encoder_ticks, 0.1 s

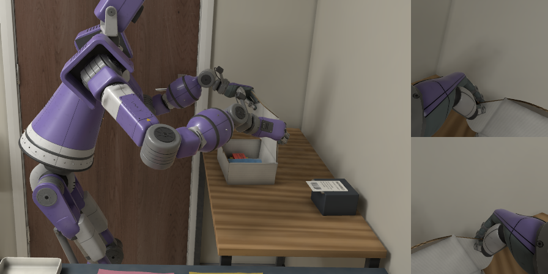R joints 65 53 -51 107 28 -40 106, 615 -152 202, 43 72 -55, 88 -47 7, 0, tips 14 40 123, 22 51 125, 4 53 125, -13 54 122. L joints 44 23 -7 106 33 -58 63, 616 163 202, 44 -72 -54, -87 -48 -7, 0, tips 15 -39 124, 23 -51 125, 4 -52 125, -13 -53 122. Torso joints 475. Base. Camera 111 -1710 748, 16 93 -33, 99 -15 6
2792,2646,1473,3263,2368,1597,3257,0,14,40,123,22,51,125,4,53,125,-13,54,122,2549,2309,1972,3256,2419,1388,2760,0,15,-39,124,23,-51,125,4,-52,125,-13,-53,122,475,0,0,2048

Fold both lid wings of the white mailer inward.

2750,2614,1511,3305,2263,1507,3345,0,18,65,112,20,37,118,4,45,121,-12,49,120,2525,2264,1977,3301,2302,1358,2835,0,18,-66,111,20,-37,119,4,-45,122,-12,-46,119,475,0,0,2048
